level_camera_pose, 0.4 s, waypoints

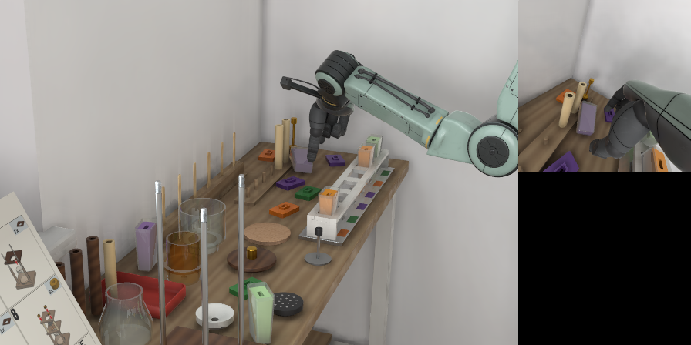R 134 613 1792, -17 97 17, 29 -12 95, 47, tips 19 11 149, 19 101 150, 8 53 90, -13 49 80. Base. Camera 681, 0 35 94, 100 -1 0
R533653698483597517529488595047t500500500i500500500m500500500r500500500 B500500500

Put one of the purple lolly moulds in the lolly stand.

R529652706466593509500490599062t500489500i500510500
